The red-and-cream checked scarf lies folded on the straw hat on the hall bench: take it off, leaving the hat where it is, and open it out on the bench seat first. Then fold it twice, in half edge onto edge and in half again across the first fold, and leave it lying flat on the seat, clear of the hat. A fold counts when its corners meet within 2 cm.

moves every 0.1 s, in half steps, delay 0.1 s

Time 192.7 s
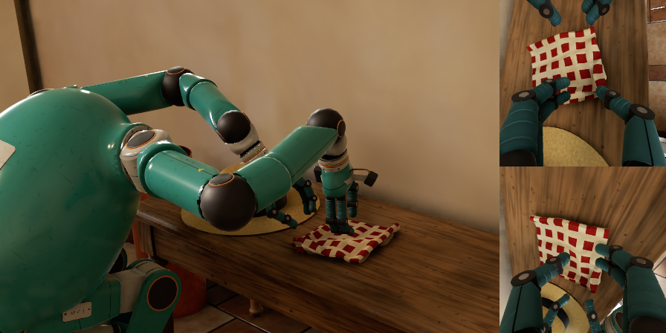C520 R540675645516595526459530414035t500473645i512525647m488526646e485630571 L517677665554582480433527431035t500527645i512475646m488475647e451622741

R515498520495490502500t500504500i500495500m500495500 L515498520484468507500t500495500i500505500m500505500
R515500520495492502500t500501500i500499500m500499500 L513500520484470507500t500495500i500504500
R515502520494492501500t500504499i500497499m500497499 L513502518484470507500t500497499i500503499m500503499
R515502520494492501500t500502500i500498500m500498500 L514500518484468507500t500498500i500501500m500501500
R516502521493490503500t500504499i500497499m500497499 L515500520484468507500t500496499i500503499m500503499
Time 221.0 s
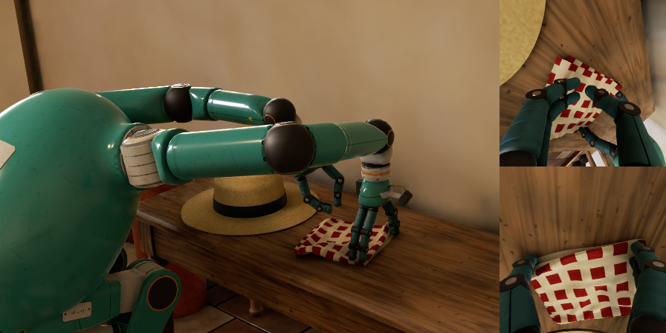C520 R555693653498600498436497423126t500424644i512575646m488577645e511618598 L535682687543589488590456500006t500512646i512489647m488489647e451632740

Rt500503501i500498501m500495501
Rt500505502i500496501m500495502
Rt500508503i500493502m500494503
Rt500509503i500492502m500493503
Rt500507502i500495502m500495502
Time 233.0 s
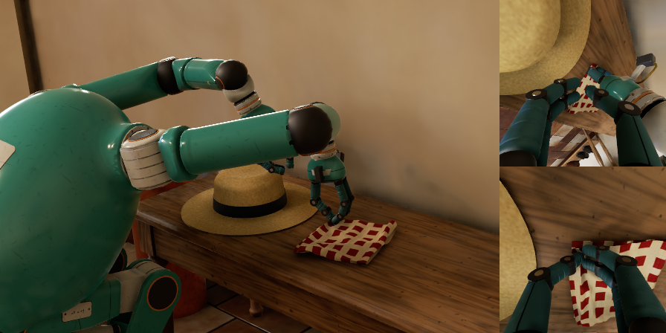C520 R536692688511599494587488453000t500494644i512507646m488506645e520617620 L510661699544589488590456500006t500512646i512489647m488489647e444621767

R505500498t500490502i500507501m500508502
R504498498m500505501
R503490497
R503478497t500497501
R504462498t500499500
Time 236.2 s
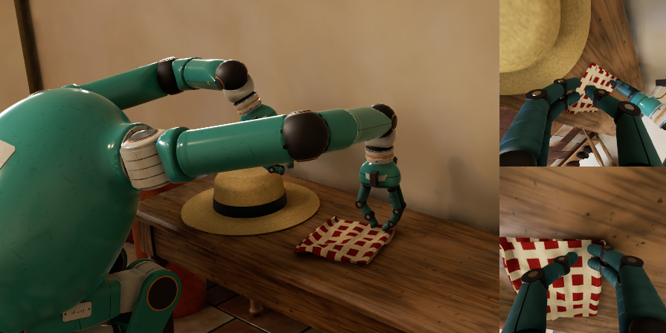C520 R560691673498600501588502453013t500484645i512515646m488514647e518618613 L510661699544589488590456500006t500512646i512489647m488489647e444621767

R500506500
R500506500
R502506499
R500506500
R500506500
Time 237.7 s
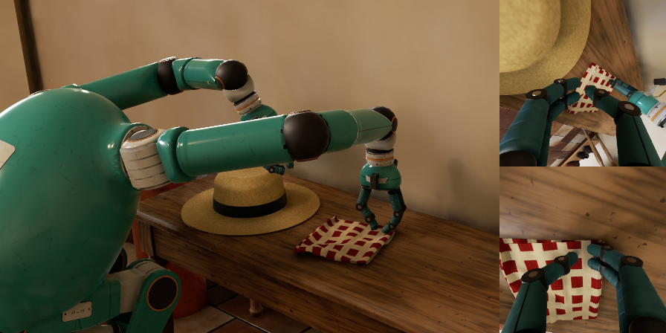C520 R560691673499600501588502453013t500484645i512515647m488514646e518618613 L510661699544589488590456500006t500512646i512489647m488489647e444621767

R500458500
R500470500
hold
hold
hold
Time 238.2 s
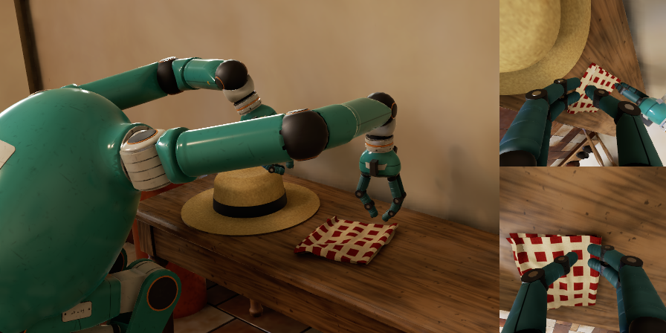C520 R560685673498600501588502453014t500484645i512515647m488515646e518617612 L510661699544589488590456499006t500512646i512489647m488489647e444621767

R499486492500510500500t500492500i500508500m500508500 L498498486490490498500t500508500i500492500m500492500
R499474483500520500500t500483500i500517500m500517500 L498496470479480496500t500517500i500484500m500483500
R498468477500522500500t500476500i500522500m500523500 L497494464473476494500
R497470479499522498500t500478500i500522500m500522500 L498494466475476493500
R497470477499522498500t500486500 L498496466475476493500i500495500
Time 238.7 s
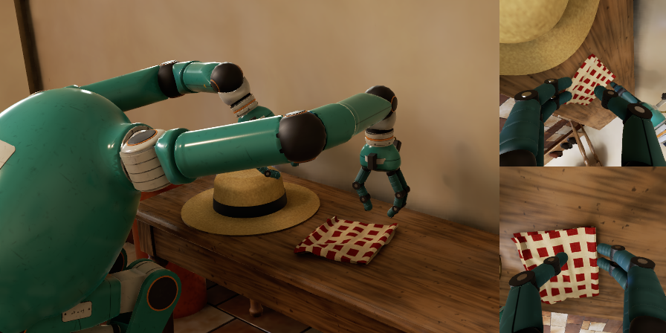C520 R560679669499600501581501442049t500466646i512532647m488532647e517617609 L510660693549585481587455519034t500527646i512475647m488475647e445624767

R497468479500522500500 L497496464475476493500
R497468479500522500500 L497494464473476494500
R497470479498522501500 L497494464473476494500
R498470477498524501500 L496496467476476495500
R499470478500524500500 L496496467476478495500
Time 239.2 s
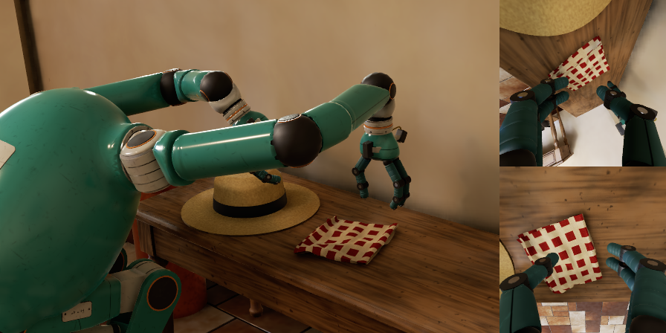C520 R559671663500600500568500426070t500456646i512543647m488543646e514617604 L509659684558577474577458548039t500529646i512472647m488472647e446628765

R497470479500522500500 L497496469475476493500
R498472481498520501500 L496498471475476493500
R499474483500518500500 L495502478473476494500
R497476484500516500500 L493508490473476494500
R498480486500514500500 L493510494475476493500
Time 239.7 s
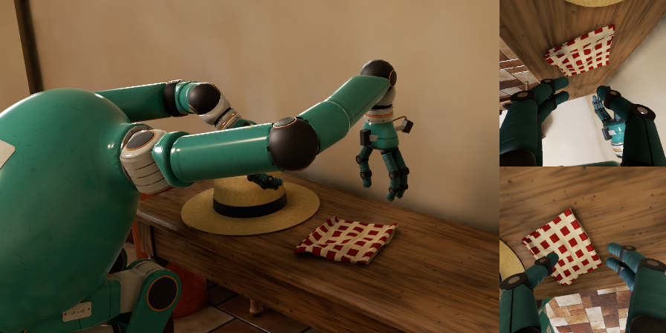C520 R558663658500600500551500414070t500456646i512543647m488543646e512618601 L508659677569567471560470575039t500529646i512472647m488472647e447637762

R498480486500514500500 L492512497476478495500e496532502
R499480487500514500500 L492512497476478495500e496532502
R499480487498514501500 L491512500475476493500
R498480486498514501500 L490512498475476493500
R498480486500514500500 L493512499476476495500
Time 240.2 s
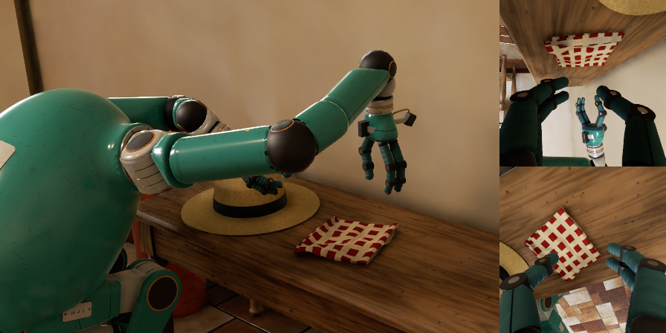C520 R558658654500600500540500408070t500456646i512543647m488543646e512618599 L506661676577557473542485589039t500529646i512472647m488472647e446645761

R499482487500514500500 L493518499476476495500
R500486489500512500500 L495526498478478494500
R499490494500508500500 L497540497488488497500e489540496
R500494496 L497556499495496498500e488534503
L498566501e485536506
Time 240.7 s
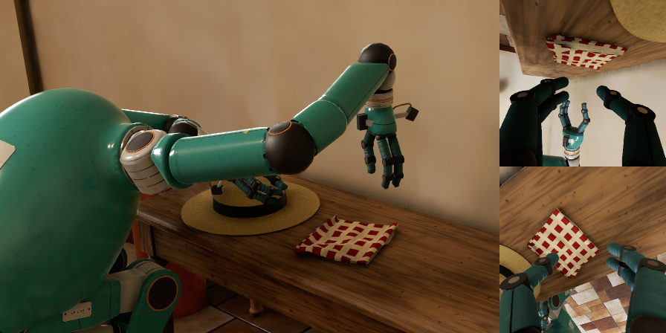C520 R558654652500600500531500405070t500456646i512543647m488543646e511618598 L505669676584550478526500597039t500529646i512472647m488472647e444657759

L500568500500500500500e488526508
L501546502e495506504
R500500500 Le499500503
hold
hold
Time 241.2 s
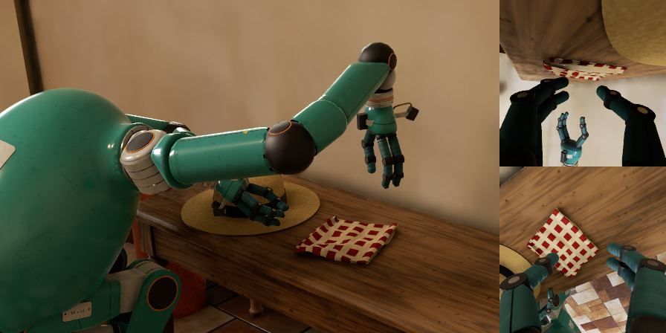C520 R558654652500600500531500405070t500456646i512543647m488543646e511618598 L505680676584550478526500597039t500529646i512472647m488472647e442662760

hold
R487516521498504501500t500504500i500496500m500496500
R475534542497510499500t500512500i500488500m500488500
R470542551497514499500m500488500
R471542548497514499500t500512500i500488500m500488500
R471542548496512500500t500513500i500487500m500488500
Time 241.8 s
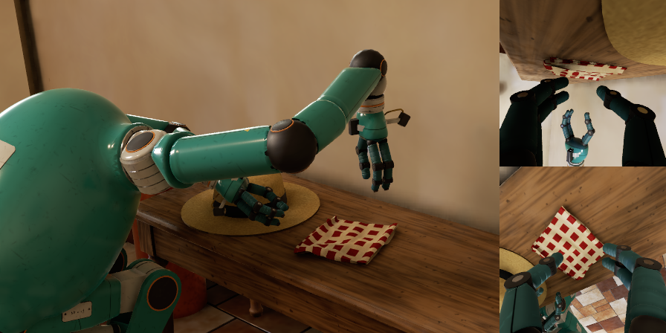C520 R554660659501600498525498403053t500465646i512534647m488534647e512618600 L505680676584550478526500597039t500529646i512472647m488472647e442662760

R472540550498512501500t500513500i500487500m500488500
R472540550498514501500t500506499i500495499m500496500
R472542550497514499500t500505498i500495498m500496499
R472542550497512499500t500504500i500496500m500497500
R471540548498512501500t500503500i500498500m500498500
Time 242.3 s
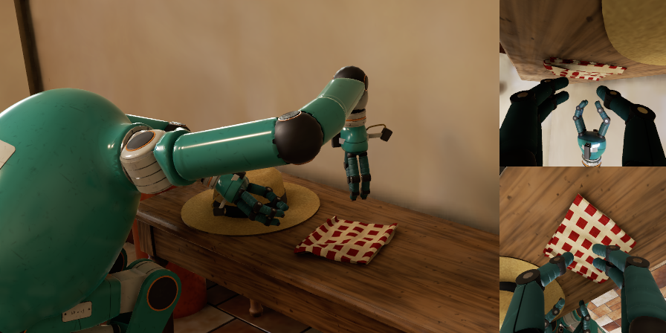C520 R546671672500600495512495401026t500479645i512521646m488522646e515616607 L505680676584550478526500597039t500529646i512472647m488472647e442662760

R472538545498512501500t500505499i500496499m500496499
R475536542497512499500t500501500i500498500m500497500
R480532535t500502500i500498500m500498500
R484528527t500505498i500496499m500496499e510508522
R487526521t500500501i500499500m500500501
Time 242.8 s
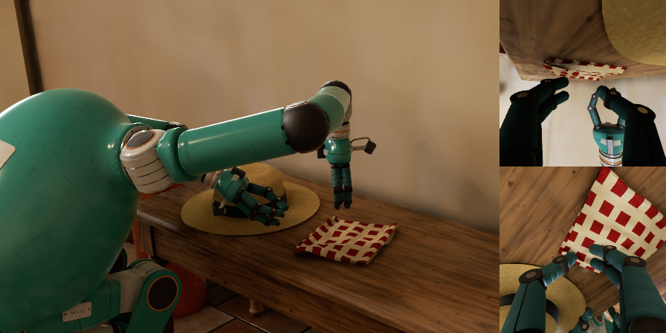C520 R539681683500600492502492400018t500483645i512517646m488518646e519615617 L505680676584550478526500597039t500529646i512472647m488472647e442662760

R490524517t500498501i500501501m500500501
R490522517i500502501
R489522516
R493514510t500499500
hold
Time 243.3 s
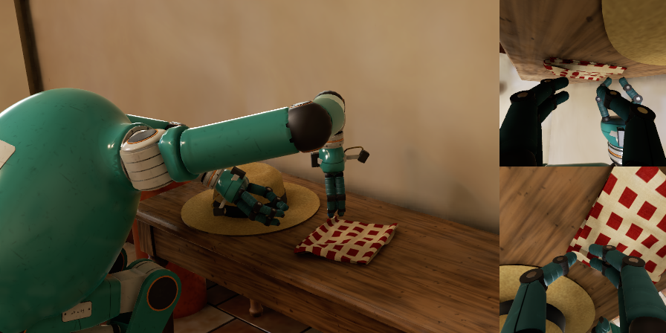C520 R536688688500600492503492400018t500483645i512517647m488517647e520616621 L505680676584550478526500597039t500529646i512472647m488472647e442662760

hold
hold
R501502497
R501506497
R498510496
R498512496
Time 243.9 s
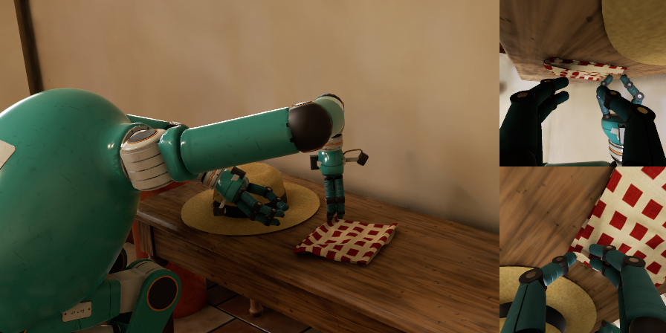C520 R536689688500600493503493400018t500482645i512517647m488517647e521616621 L505680676584550478526500597039t500529646i512472647m488472647e442662760

R500510496
R499508498
R499506498
R500506500
R500506500
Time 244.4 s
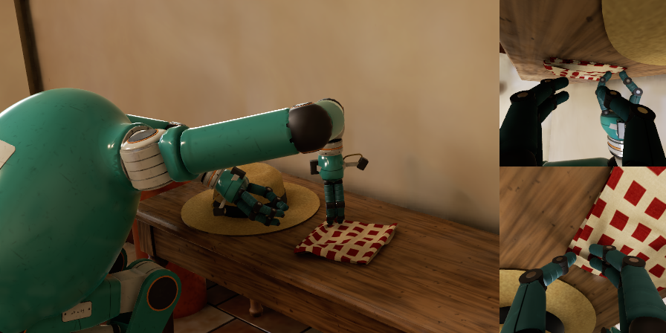C520 R536691688500600492503492400018t500482645i512517647m488517647e521617621 L505680676584550478526500597039t500529646i512472647m488472647e442662760

hold
R500504500
R500504500
R500506500
R500506500
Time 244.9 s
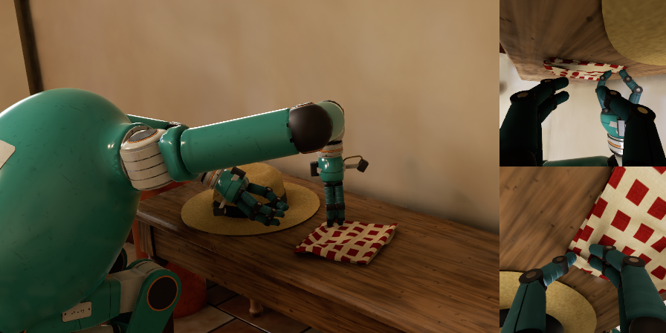C520 R536692688500600493503493400018t500482645i512517647m488517647e521617621 L505680676584550478526500597039t500529646i512472647m488472647e442662760

R500506500
R500508500
R500500500
Rt500498501m500499499
hold
Rt500498501
hold
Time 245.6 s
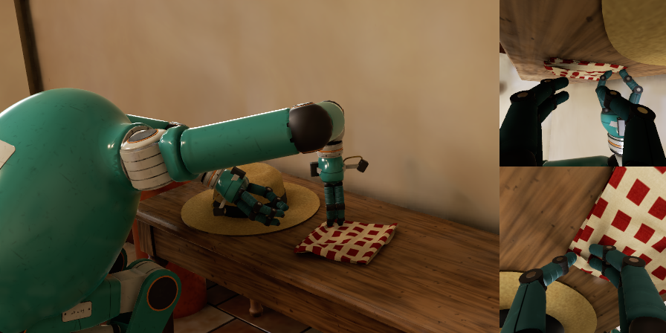C520 R536692688500600493503493400017t500482645i512517647m488516646e521617621 L505680676584550478526500597039t500529646i512472647m488472647e442662760

Rt500498501
R499502498503502501500m500501501
R499502498507502501500
R499502498506500499500t500498501
R500502500
Rt500498501
hold
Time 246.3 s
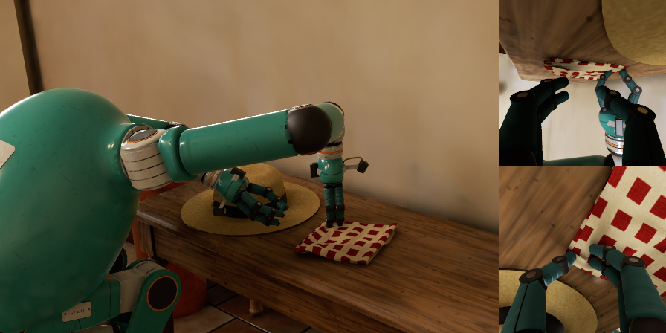C520 R535693688500600496502496400018t500482646i512517647m488517647e520617619 L505680676584550478526500597039t500529646i512472647m488472647e442662760

hold
R502504499504500500500
R502504499509500500500
hold
hold
R501504497t500501500
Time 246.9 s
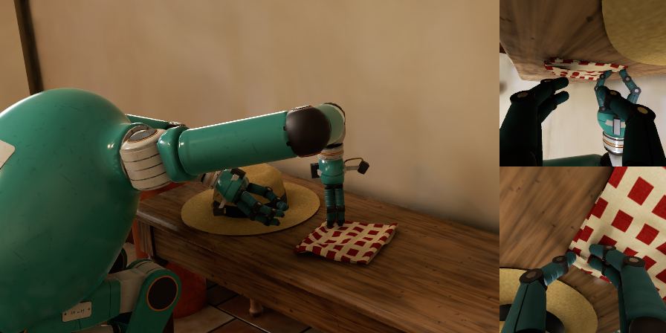C520 R535693688500600500502500400018t500482646i512517647m488517647e519617617 L505680676584550478526500597039t500529646i512472647m488472647e442662760

R500504496t500505498i500497499m500496499
R499504494t500510497i500494498m500494498
R501504493t500512495i500492497m500492497
R501502493t500509497i500493498
R500502496i500495499m500495499
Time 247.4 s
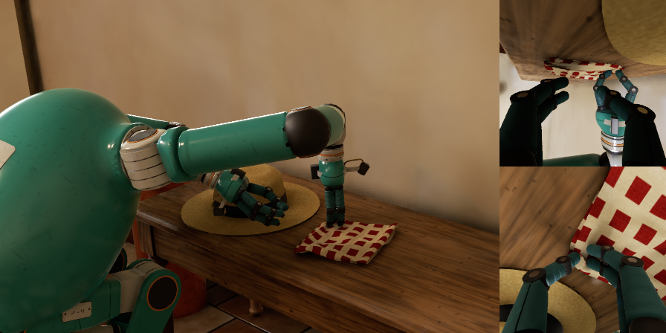C520 R536693686500600500502500400002t500492642i512511644m488511644e519617616 L505680676584550478526500597039t500529646i512472647m488472647e442662760

hold
Rt500502500i500497500m500497500
Rt500502500m500497500
Rt500503500i500498500
Ri500498500m500497500
R500500500t500501500m500498500
R500496500t500497501i500501501m500501501
R500490500t500490502i500507501m500508501
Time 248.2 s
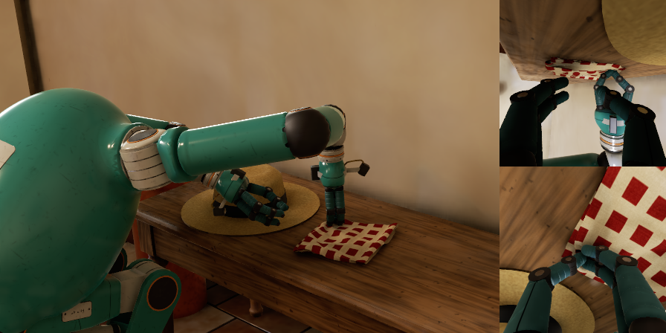C520 R535693686500600500502500400000t500496642i512506645m488506644e519617615 L505680676584550478526500597039t500529646i512472647m488472647e442662760

R500486500t500486503i500511502m500512502
R500484500i500510502
R499488503496506502500t500493501
R497492508492512501500i500503500
R497496512489514500500
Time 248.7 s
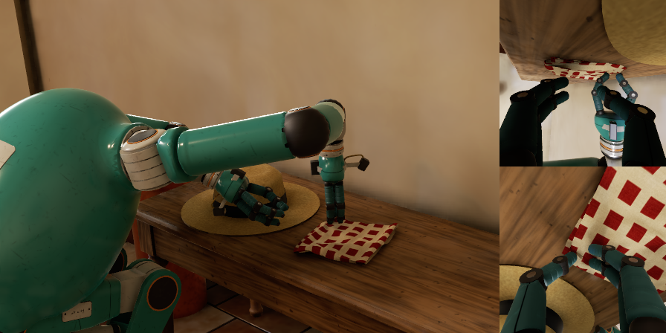C520 R535690686500600499500499400018t500482645i512517647m488517646e519617615 L505680676584550478526500597039t500529646i512472647m488472647e442662760

R498496510489514500500
R498498505
hold
hold
hold
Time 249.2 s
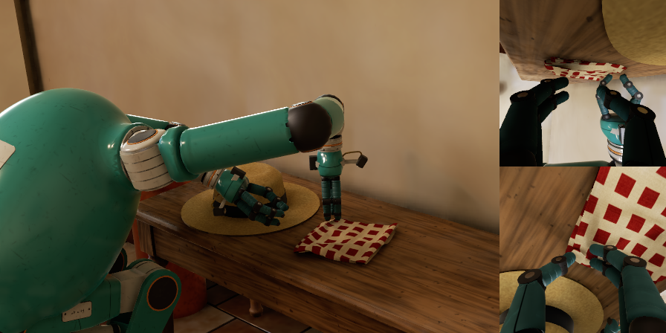C520 R535689688499600493492493401020t500481645i512518646m488518646e520616621 L505680676584550478526500597039t500529646i512472647m488472647e442662760

R500502500
R499508498502500499500
R501512497
R501512497502500499500
R499510498
R499508498
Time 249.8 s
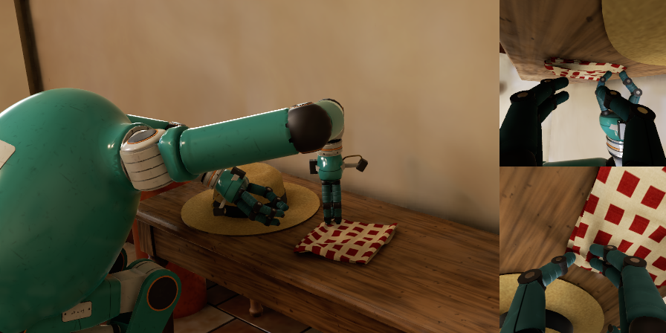C520 R535691687500600494492494401020t500481645i512518646m488518646e520616620 L505680676584550478526500597039t500529646i512472647m488472647e442662760

R500506500
R500504500
R500504500
R500504500
R500506500t500499501
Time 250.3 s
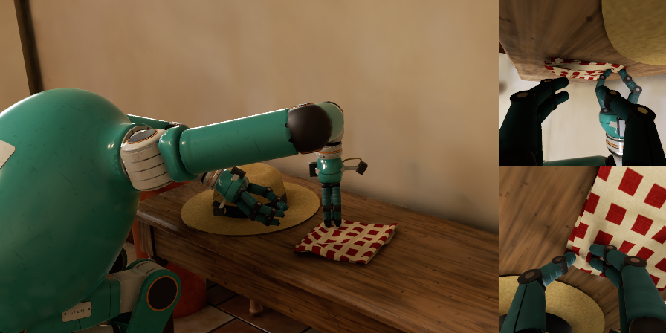C520 R535693687500600494492494401019t500482645i512518646m488518646e520617620 L505680676584550478526500597039t500529646i512472647m488472647e442662760

R500508500
hold
R501510497
hold
R500500500500500500500t500497501
hold
Rt500497501
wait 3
R501504497
R501506497
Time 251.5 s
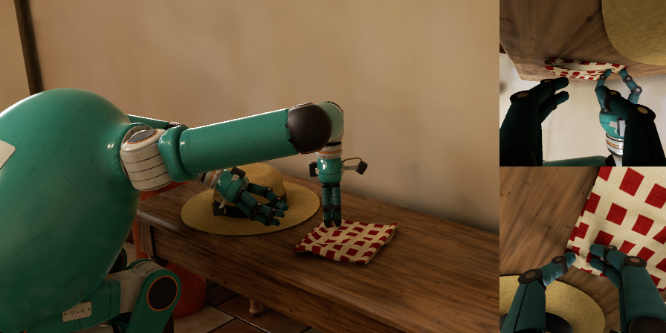C520 R535693688500600495492495400020t500481645i512518646m488518646e520617620 L505680676584550478526500597039t500529646i512472647m488472647e442662760

R499506498498500501500
Rt500499500
R500506496t500504499i500497499m500497499
Rt500508497i500494498m500494498
R499506494t500511497i500492498m500492498
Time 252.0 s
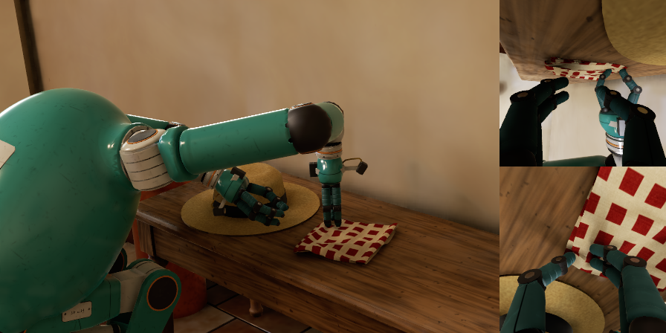C520 R535693687500600495492494401019t500481645i512517646m488517646e520617620 L505680676584550478526500597039t500529646i512472647m488472647e442662760

R499506494t500508497
Rt500505499i500495499m500495499
Rt500504499m500495499
Rt500502500
Rm500498500
Rt500498502i500501501m500500501
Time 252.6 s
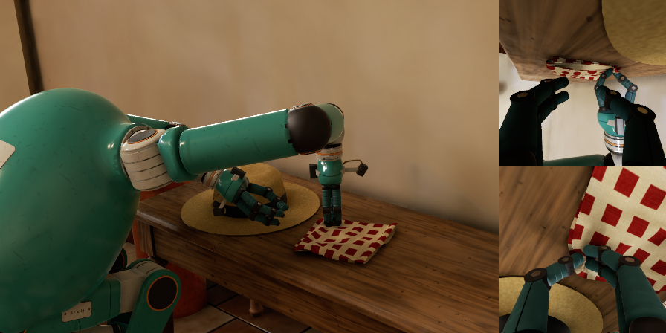C520 R535693686499600494492494401000t500492643i512509644m488510645e520617619 L505680676584550478526500597039t500529646i512472647m488472647e442662760

hold
Rt500502500i500498500m500497500
R501504497t500504498i500496499m500495499
Rt500505498i500495499
R499504498m500495499
hold
hold
Rt500504499i500496499m500496499
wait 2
Rt500505498m500495498
hold
R500498500
R500492500
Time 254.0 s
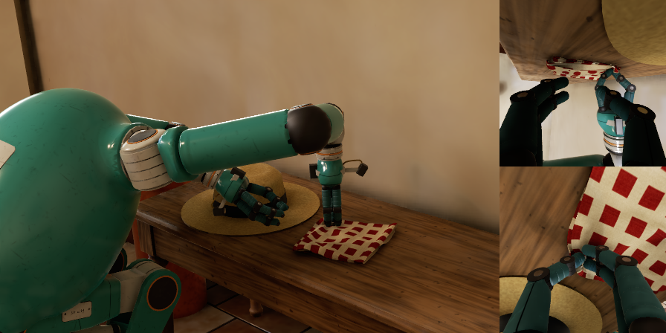C520 R535693686499600494492494401000t500494643i512507645m488507645e520617619 L505680676584550478526500597039t500529646i512472647m488472647e442662760

R500486500i500496498
R500484500
R500484500
R500486500
R500490500
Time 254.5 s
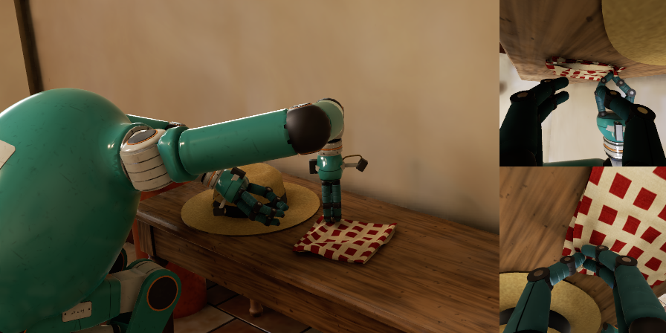C520 R535689686499600494492494401000t500494643i512506645m488507645e520616618 L505680676584550478526500597039t500529646i512472647m488472647e442662760

hold
Rm500495499
hold
hold
Ri500497499m500495498
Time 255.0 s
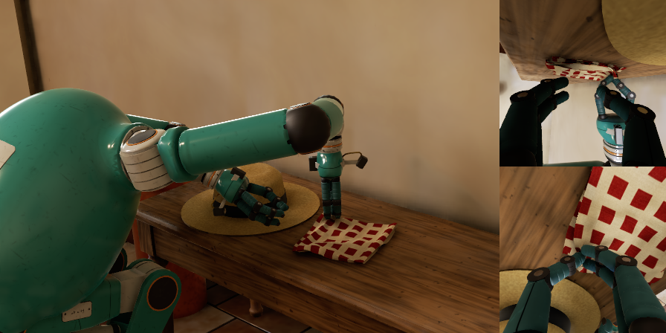C520 R535689686499600494492494401000t500494643i512506644m488507645e520616618 L505680676584550478526500597039t500529646i512472647m488472647e442662760

Rt500505498i500497499
hold
hold
Rm500494498
Rt500505498
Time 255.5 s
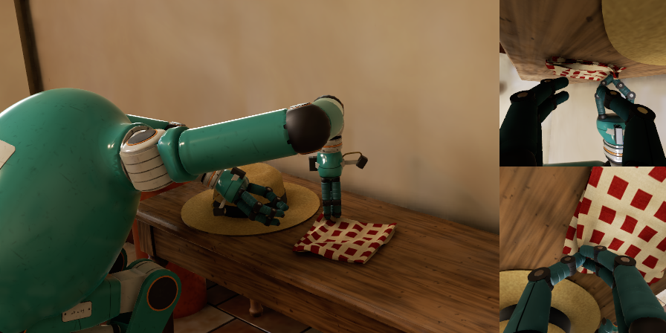C520 R535689686499600494492494401000t500495643i512504644m488507645e520616618 L505680676584550478526500597039t500529646i512472647m488472647e442662760

hold
hold
Ri500497499
hold
hold
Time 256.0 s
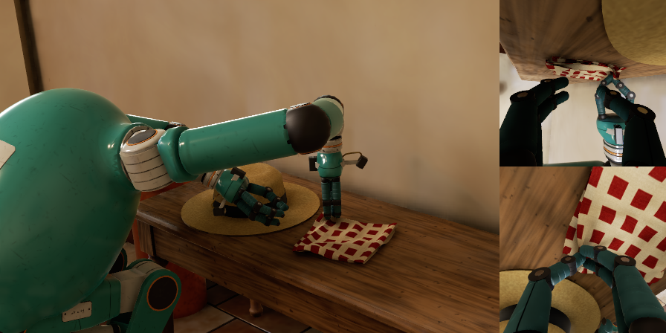C520 R535689686499600494492494401000t500495643i512504644m488507646e520616618 L505680676584550478526500597039t500529646i512472647m488472647e442662760

Rt500505498
hold
hold
Rm500493497
hold
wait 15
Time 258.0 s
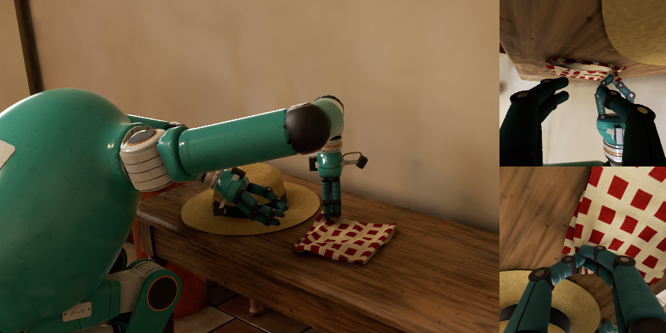C520 R535689686499600494492494401000t500495643i512503644m488507646e520616618 L505680676584550478526500597039t500529646i512472647m488472647e442662760

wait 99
R500510500
R500520500
R500518500t500499500i500504501m500500499
R500508500t500486502i500515503m500511501
R498500496t500479502i500515502m500518501
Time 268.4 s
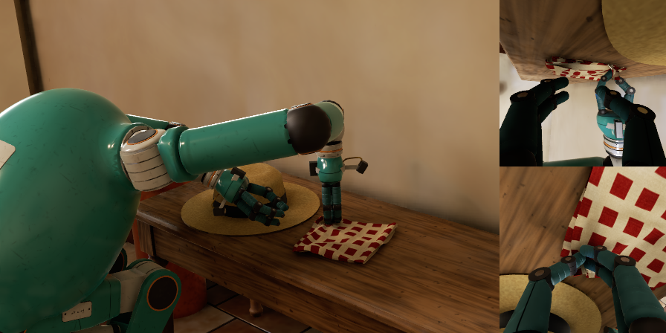C520 R535692686499600494492494401000t500493643i512508645m488509646e520616618 L505680676584550478526500597039t500529646i512472647m488472647e442662760

R497496493500502500500t500480502i500519502m500518501
R496492495500510500500
R497490499502518499500
R498490501502522499500t500498500
R496490502500522500500
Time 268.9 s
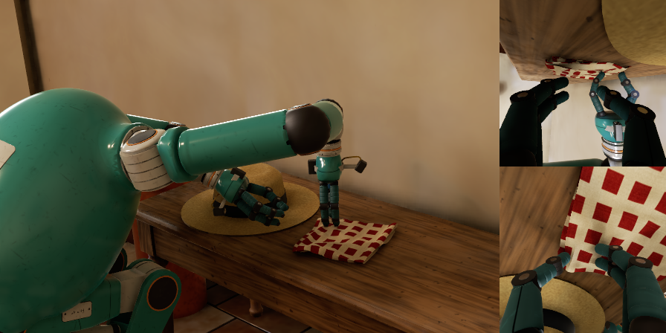C520 R534690685499600495483495402036t500473645i512526647m488526647e519616617 L505680676584550478526500597039t500529646i512472647m488472647e442662760

R496490502500522500500
R498492501501520502500
R497498499501512502500
R500504500
R500504500
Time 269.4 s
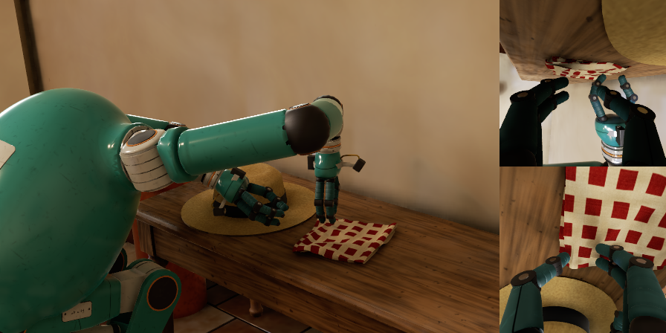C520 R533688685498600495467495406037t500472645i512526647m488526647e519616616 L505680676584550478526500597039t500529646i512472647m488472647e442662760

hold
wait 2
R500502500
R500506500
R500510500502500499500
R500512500
